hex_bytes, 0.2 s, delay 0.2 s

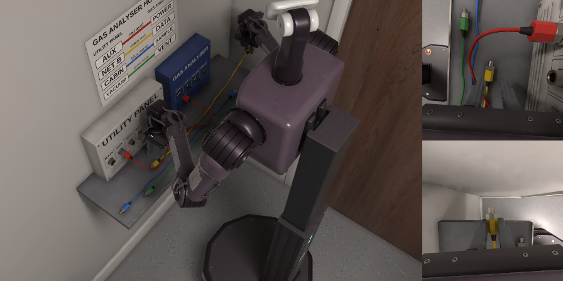R 185 1430 1510, 12 97 20, 85 0 -52, 17. L -198 1463 983, -14 97 -19, -80 0 60, 28. Base. Camera 1531, 1 81 58, 100 -1 0

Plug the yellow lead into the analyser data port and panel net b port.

800800800800800800FFA7ED7EF8417F980482EAE0800800800
